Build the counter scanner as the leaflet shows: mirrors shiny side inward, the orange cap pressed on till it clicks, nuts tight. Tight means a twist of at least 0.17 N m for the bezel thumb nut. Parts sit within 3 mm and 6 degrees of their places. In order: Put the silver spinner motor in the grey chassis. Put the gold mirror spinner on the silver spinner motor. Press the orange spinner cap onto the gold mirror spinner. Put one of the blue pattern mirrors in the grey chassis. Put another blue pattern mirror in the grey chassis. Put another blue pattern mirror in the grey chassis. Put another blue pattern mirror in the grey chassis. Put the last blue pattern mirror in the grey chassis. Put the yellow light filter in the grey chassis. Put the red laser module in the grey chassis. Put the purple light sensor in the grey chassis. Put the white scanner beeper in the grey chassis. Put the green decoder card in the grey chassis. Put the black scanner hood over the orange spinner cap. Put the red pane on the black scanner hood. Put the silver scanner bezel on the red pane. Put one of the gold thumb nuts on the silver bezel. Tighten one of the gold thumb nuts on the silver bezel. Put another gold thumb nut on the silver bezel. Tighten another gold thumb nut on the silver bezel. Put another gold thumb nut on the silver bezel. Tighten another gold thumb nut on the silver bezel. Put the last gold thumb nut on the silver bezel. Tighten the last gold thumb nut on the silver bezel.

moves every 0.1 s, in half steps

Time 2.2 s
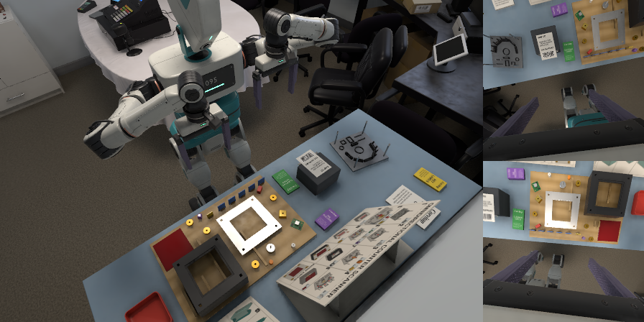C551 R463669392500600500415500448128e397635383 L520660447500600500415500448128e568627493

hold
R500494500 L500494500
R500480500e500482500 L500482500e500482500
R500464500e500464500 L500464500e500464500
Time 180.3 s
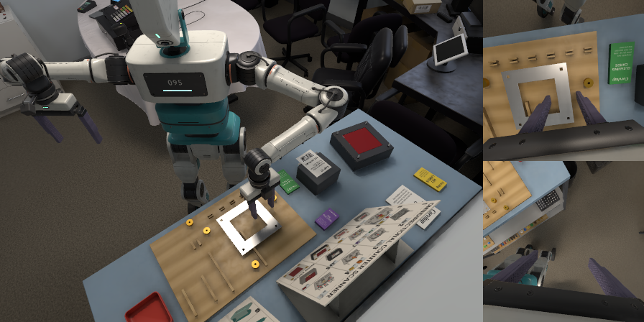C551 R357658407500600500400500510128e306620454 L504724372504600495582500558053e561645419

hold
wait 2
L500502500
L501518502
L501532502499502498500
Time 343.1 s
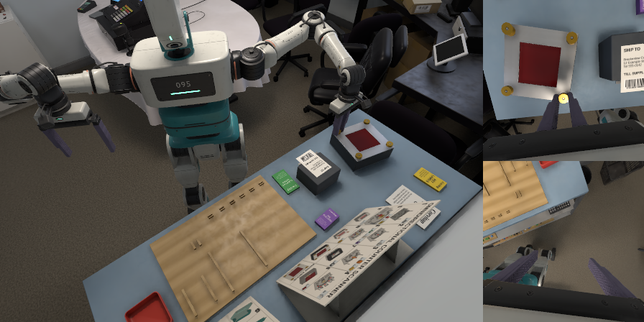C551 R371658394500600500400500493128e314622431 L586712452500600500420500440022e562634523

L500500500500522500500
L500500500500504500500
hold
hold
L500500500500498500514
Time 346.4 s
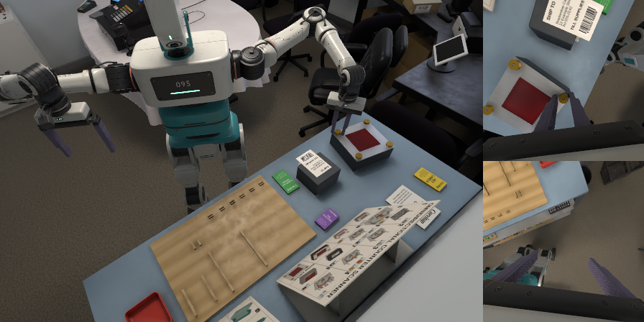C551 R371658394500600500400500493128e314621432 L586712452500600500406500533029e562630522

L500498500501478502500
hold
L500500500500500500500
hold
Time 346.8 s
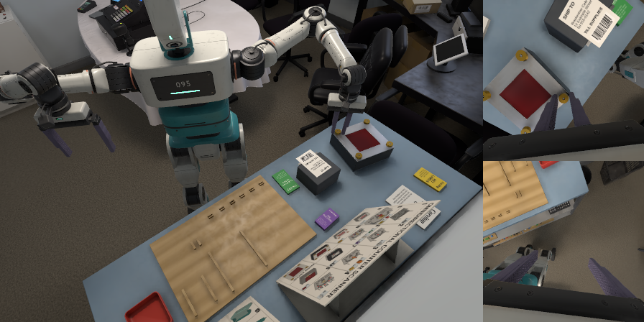C551 R371658394500600500400500493128e314621432 L586712452500600500403500524029e562630522

hold
L500500500500500500484
hold
hold
hold
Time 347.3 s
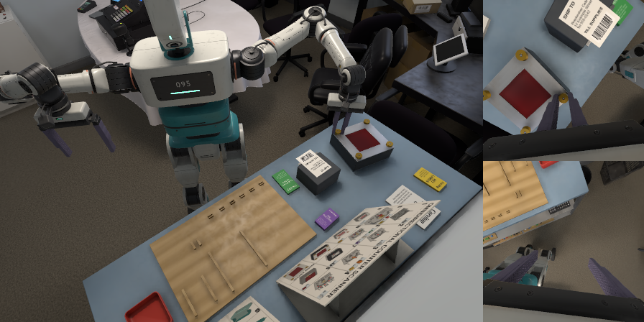C551 R371658394500600500400500493128e314621432 L586712452500600500403500524023e562630522

hold
hold
L500500500500504500500
L500500500500526500500
L500500500500550500500e499504503
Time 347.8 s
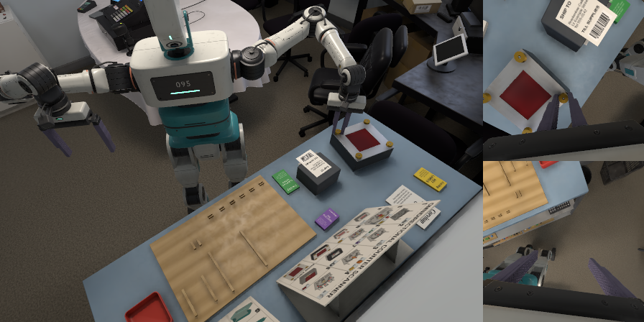C551 R371658394500600500400500493128e314621432 L586712452500600500405500532022e562630522

L500500500500580500500
L500502500500604500500e501510502
L500502500500614500500
L500502500500616500500
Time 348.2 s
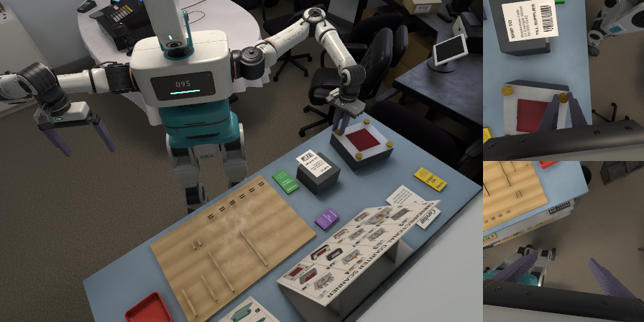C551 R371658394500600500400500493128e314621432 L586712452500600500449500586022e562631522

L500502500500616500500e499504503
L500502500500616500500
L500502500500616500500e501510502
L500502500500616500500
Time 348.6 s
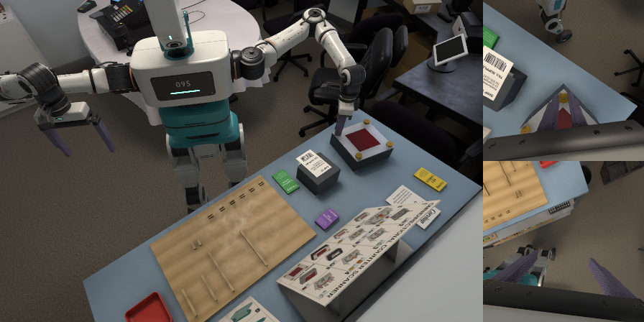C551 R371658394500600500400500493128e314621432 L586712452500600500534500594022e562632523

L500502500500616500500
L500502500500616500500e500506500
L500502500500616500500
L500502500500616500500e500504500
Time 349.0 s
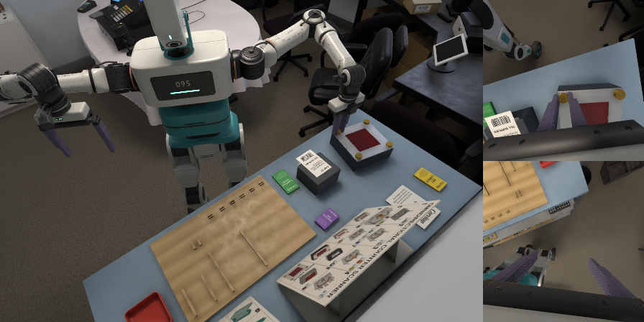C551 R371658394500600500400500493128e314621432 L586712452500600500594500534022e562632523

L500502500500616500500
L500502500500616500500e500504500
L500502500500616500500
L500502500500616500500e500502500
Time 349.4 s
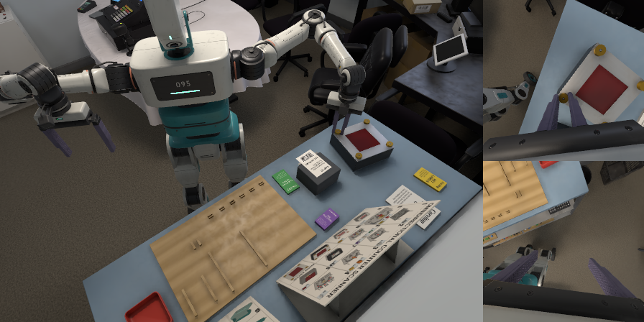C551 R371658394500600500400500493128e314621432 L586712452500600500586500449022e562633523

L500502500500616500500
L500502500500616500500e500504500
L500502500500616500500
L500502500500616500500e501510502
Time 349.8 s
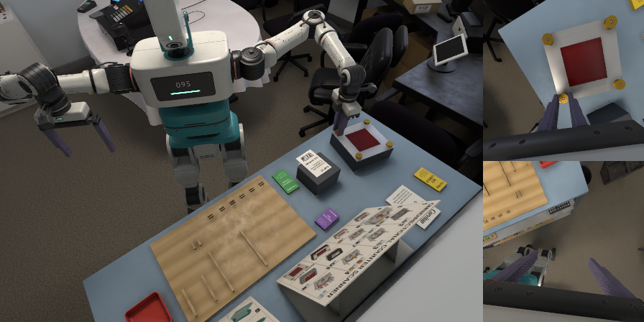C551 R371658394500600500400500493128e314622431 L586712452500600500515500401022e562633523

L500502500500616500500
L500502500500616500500
L500502500500616500500e500506500
L500502500500608500500
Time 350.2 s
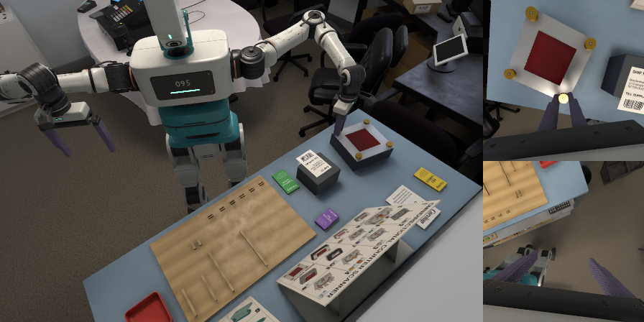C551 R371658394500600500400500493128e314621432 L586712452500600500434500425022e562634523

L500502500500568500500
hold
hold
hold
L500502500500498500514
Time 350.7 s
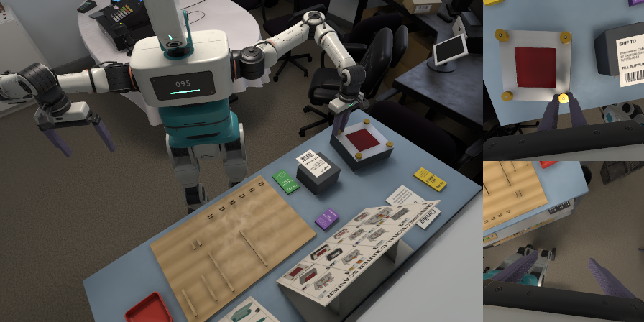C551 R371658394500600500400500493128e314621432 L586712452500600500414500448022e562634523

L500502500500492500507
L500502500500472500500
L500502500500446500500e500502500
L500502500500418500500
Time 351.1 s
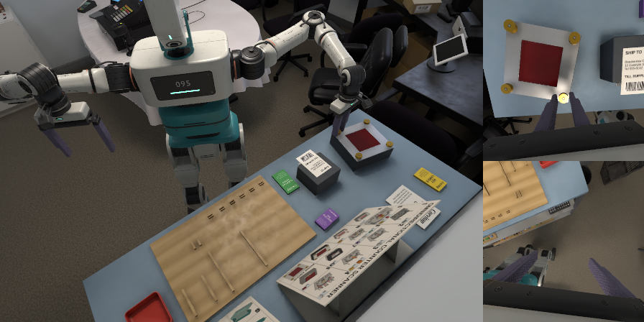C551 R371658394500600500400500493128e314621432 L585712452500600500427500432029e562634523

L500500500500396500500e500502500
L500498500500386500500
L500500500500384500500
L500500500500384500500e500498500
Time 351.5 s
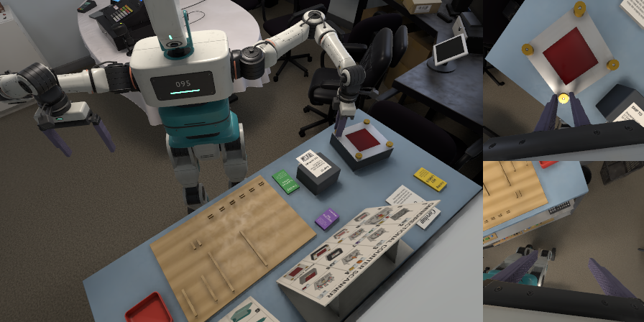C551 R371658394500600500400500493128e314621432 L586712452500600500501500400029e562633523

L499500498500384500500
L500500500500384500500e500500500
L500500500500384500500
L500500500500384500500e499502503
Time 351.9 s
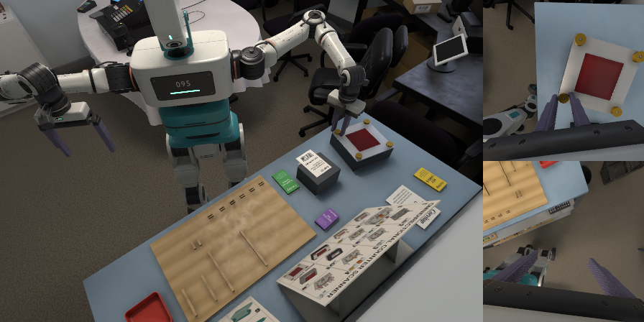C551 R371658394500600500400500493128e314621432 L585712452500600500578500437029e562633523

L500500500500384500500
L500500500500384500500
L500500500500386500500e500498500
L500500500500386500500
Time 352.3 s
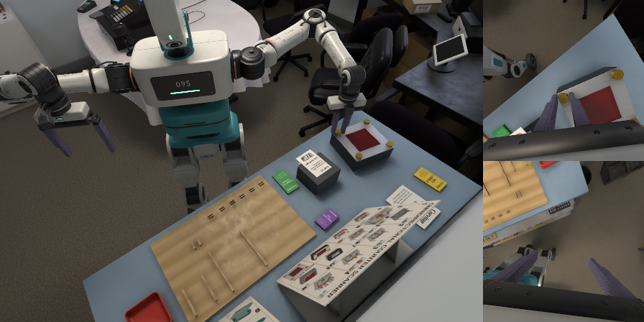C551 R371658394500600500400500493128e314621432 L585712452500600500598500519029e562632522

L500500500499384498500e498498501
L500500500499384498500
L500500500500384500500e500500500
L502500499500384500500
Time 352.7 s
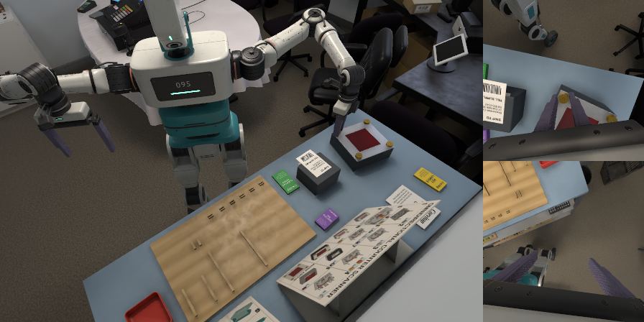C551 R371658394500600500400500493128e314621431 L585712452500600500548500588029e562632523

L502500499500386500500e500498500
L500500500500386500500
L500500500500384500500e500498500
L498500501500384500500
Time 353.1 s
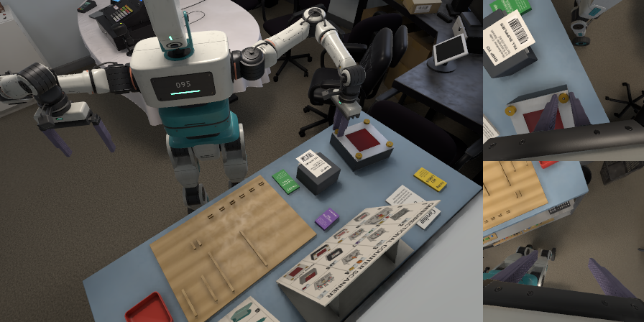C551 R371658394500600500400500493128e314622431 L586712452500600500463500593029e562631522

L500500500500384500500e500498500
L500500500500384500500
L500500500500392500500e500498500
L500500500500434500500
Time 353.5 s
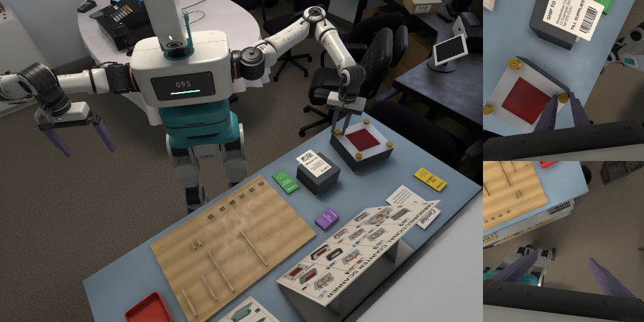C551 R371658394500600500400500493128e314621432 L586712452500600500406500533029e562630522

L500500500500478500500
hold
hold
L500500500500500500484
hold
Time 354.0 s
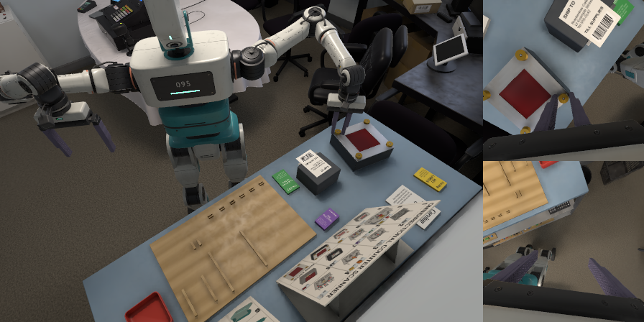C551 R371658394500600500400500493128e314621432 L586712452500600500403500523029e562630522

hold
hold
L500500500500504500500
L500500500500526500500
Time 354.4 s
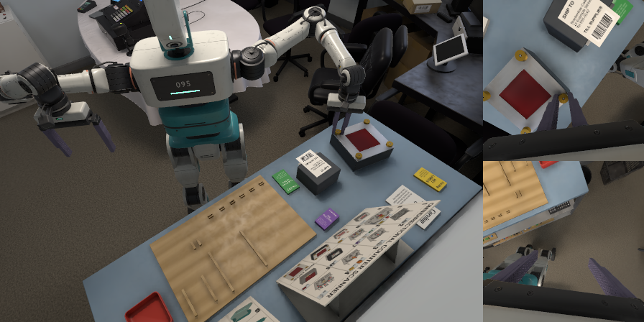C551 R371658394500600500400500493128e314621432 L586712452500600500403500524023e562630522

L500500500500552500500e500502500
L500500500500580500500
L500500500500604500500e501508502
L500500500500614500500
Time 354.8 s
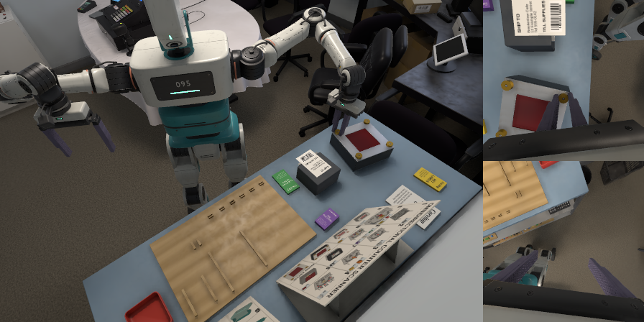C551 R371658394500600500400500493128e314621432 L586712452500600500440500580023e562631522

L500500500500616500500e500504500
L500500500500616500500
L500500500500616500500e499504503
L500500500500618500500
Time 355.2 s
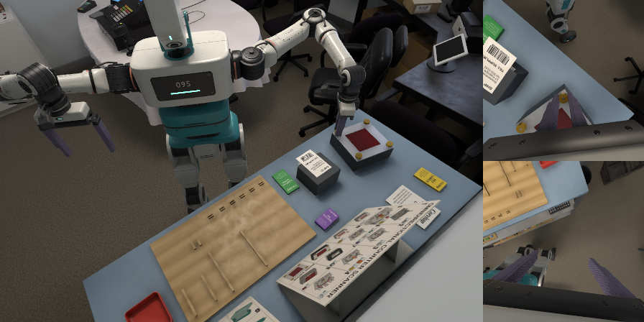C551 R371658394500600500400500493128e314621432 L586712452500600500524500597022e562631522

L500500500500618500500e501508502
L500500500500616500500
L500500500500616500500e500504500
L500500500500616500500
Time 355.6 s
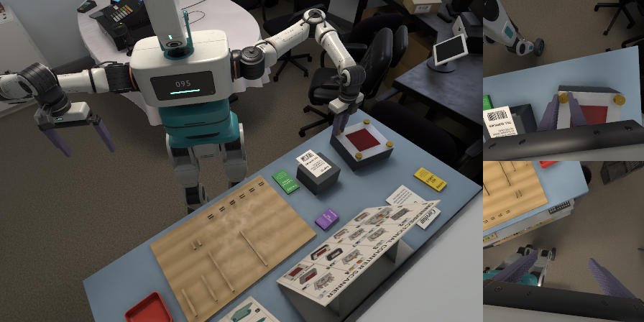C551 R371658394500600500400500493128e314621432 L586712452500600500590500543022e562632522

L500500500500616500500e499504503
L500500500500618500500
L500500500500610500500e500502500
L500500500500568500500
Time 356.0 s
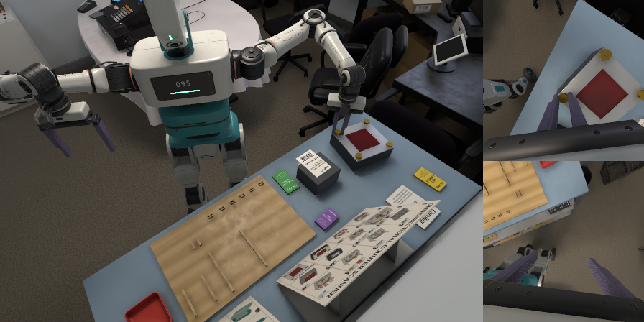C551 R371658394500600500400500493128e314621432 L586712452500600500593500464022e562633523

hold
hold
L500500500500500500500
L500500500500502500500
L500500500500512500500
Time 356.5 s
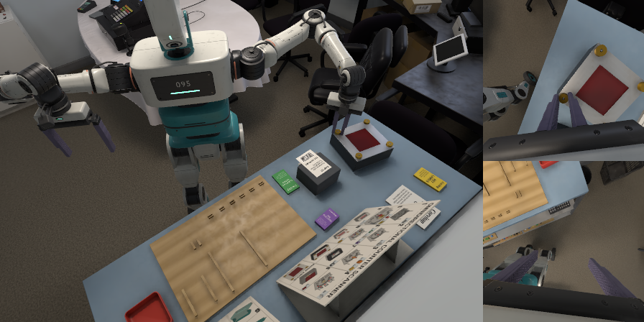C551 R371658394500600500400500493128e314621432 L586712452500600500592500460022e562633523

L500500500500522500500
L500500500500536500500
L500500500500548500500e499504503
L500500500500552500500
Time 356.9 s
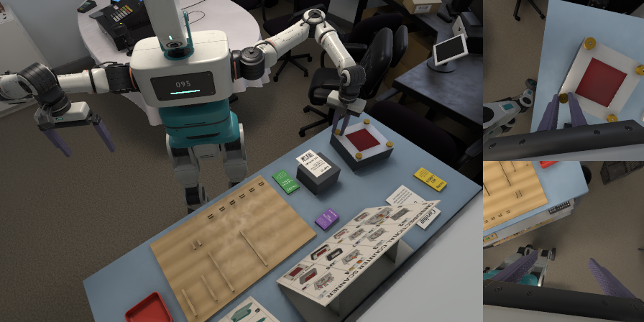C551 R371658394500600500400500493128e314621432 L586712452500600500578500437022e562633523

L500500500500552500500
L500500500500552500500e500502500
L500500500500552500500
L500500500500554500500
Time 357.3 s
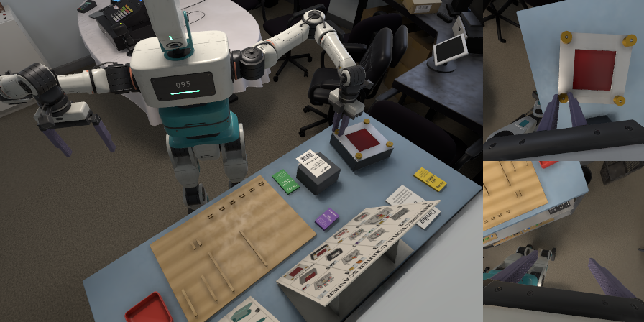C551 R371658394500600500400500493128e314622431 L586712452500600500549500413023e562633523

L500500500500552500500e500502500
L500500500500532500500
L500500500500512500500
hold
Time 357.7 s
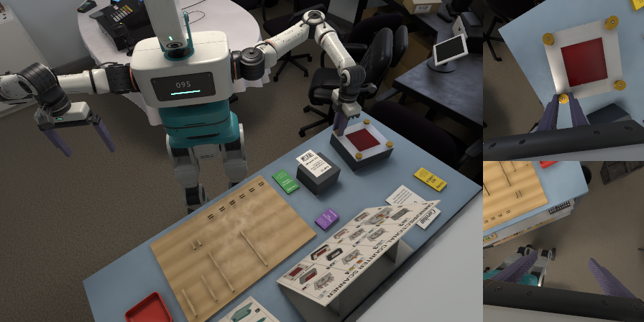C551 R371658394500600500400500493128e314622431 L586712452500600500527500404024e562633523

hold
L500500500500502500536
hold
hold
L500500500500500500500
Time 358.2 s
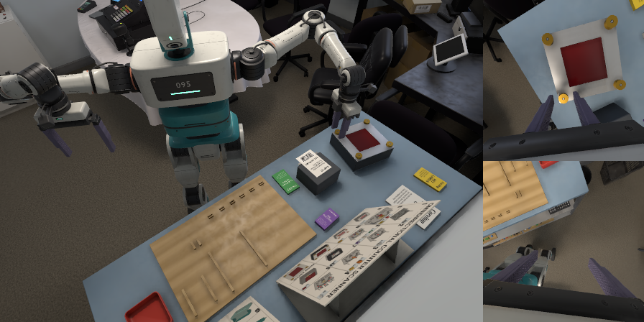C551 R371658394500600500400500493128e314622431 L586712452500600500526500404059e562633523

hold
hold
L500488500
L500464500
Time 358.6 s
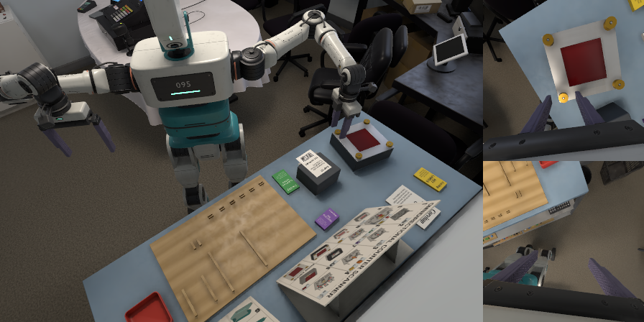C551 R371658394500600500400500493128e314622431 L586710452500600500527500404060e562633523

L494432501e494496507
L482402503e493498509
L466388506e493498509
L445392513e488486512
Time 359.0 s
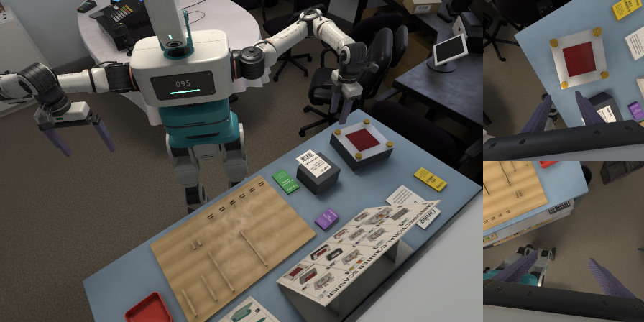C551 R371658394499600500400499493128e314621432 L580689453500600499526499404060e560632525

L439414515e482470514
L451440512e484466509
L470466506e493482503
L486488502
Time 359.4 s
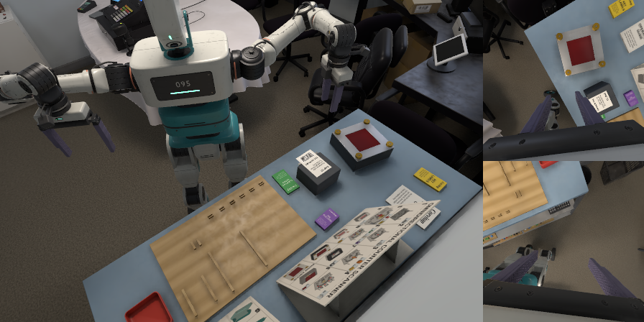C551 R371658394500600500400500493128e314621432 L571677455501600500526500404060e557627527

L497498499
hold
hold
hold
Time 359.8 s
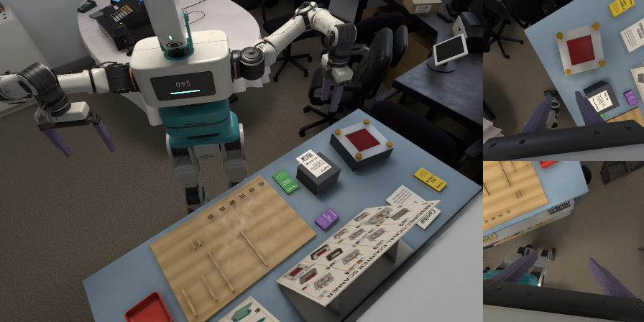C551 R371658394500600500400500493128e314621432 L571677455500600500526500404060e557627527

hold
hold
hold
hold
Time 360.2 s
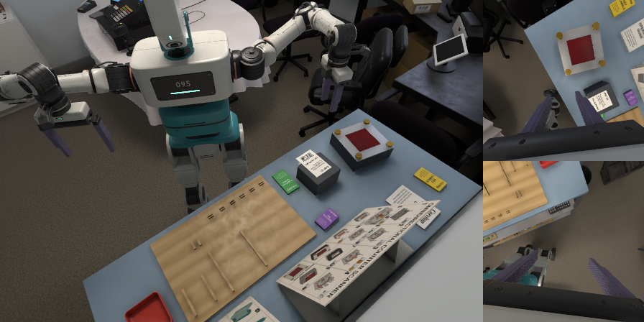C551 R371658394500600500400500493128e314621432 L571677455500600500526500404060e557627527

hold
hold
hold
hold
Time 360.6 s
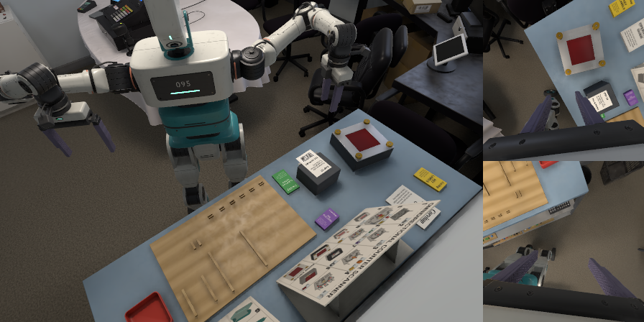C551 R371658394500600500400500493128e314621432 L571677455500600500526500404060e557627527

done
